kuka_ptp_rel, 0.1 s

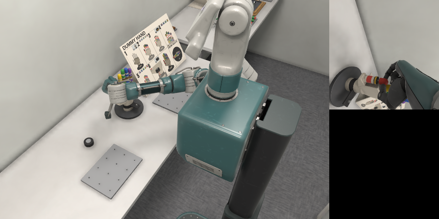R joints 39 32 -56 97 -10 -95 29, 588 -230 928, 3 -72 -69, 100 0 5, 5, tips 18 33 106, 18 60 108, 6 45 63, -10 43 56, -22 42 51. Torso joints 775. Base. Camera -84 516 1809, 35 -61 -71, -87 -50 0

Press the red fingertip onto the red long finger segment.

GRIP(0.0)
